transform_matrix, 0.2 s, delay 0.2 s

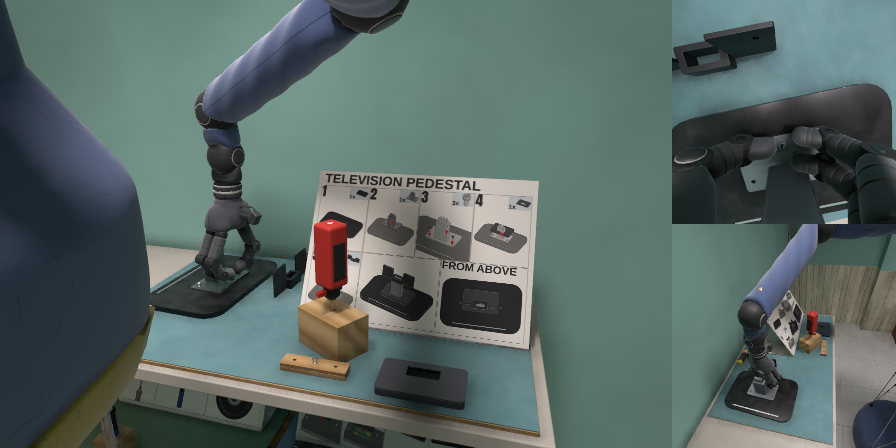R 861 28 862, -3 1 -100, -88 47 3, 15, tips 0 -20 158, 15 18 160, -15 18 160. Base. Camera -116 -339 1290, 95 13 -29, 13 -99 -1
matrix: -0.472 -0.881 -0.031 0.861 -0.882 0.471 0.014 0.028 0.002 0.034 -0.999 0.862; gripper: 0.015; thumb: 0.000 -0.020 0.158; index: 0.015 0.018 0.160; middle: -0.015 0.018 0.160
base: 0.000 0.000 0.000

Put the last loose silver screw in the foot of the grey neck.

matrix: -0.486 -0.873 -0.031 0.820 -0.874 0.486 0.014 0.004 0.003 0.034 -0.999 0.869; gripper: 0.013; thumb: 0.000 -0.019 0.158; index: 0.015 0.017 0.160; middle: -0.015 0.017 0.160
